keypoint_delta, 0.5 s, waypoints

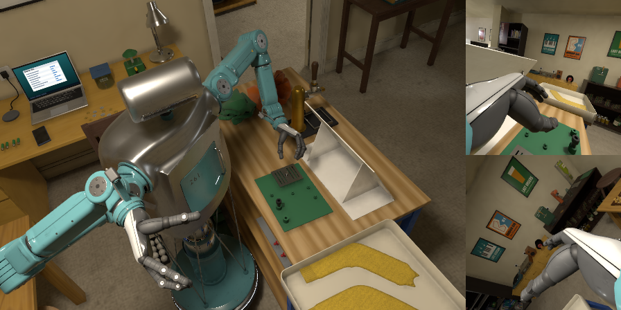R -145 581 318, 99 0 -16, -15 29 -94, 96, tips 15 -12 123, 21 106 124, 4 106 125. L 98 1051 941, -19 47 -86, -89 29 36, 47, tips 16 -16 124, 23 -77 125, 7 -77 125. Base. Camera 1223, -8 73 68, 99 11 0

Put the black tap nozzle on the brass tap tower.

R500500500 L407643440570436447575475509t501500500i500500500m500500500 B500500500
